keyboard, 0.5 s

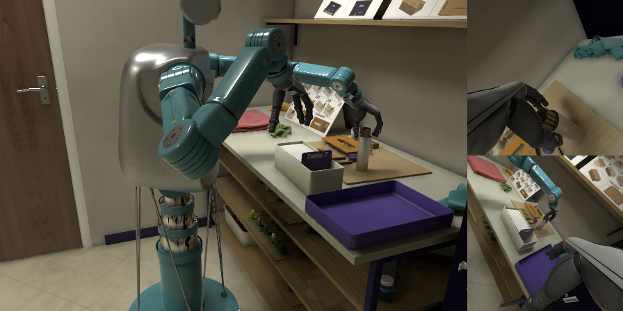R 136 252 914, 0 100 0, 76 1 65, 96, tips 15 -12 123, 21 106 124, 4 106 125. L 479 400 1319, 0 100 0, -98 0 -19, 60, tips 15 -9 125, 21 -84 125, 4 -84 126. Base. Camera 1375, 0 34 94, 100 0 0

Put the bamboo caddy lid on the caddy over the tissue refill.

L> a5 r40 w61 q1
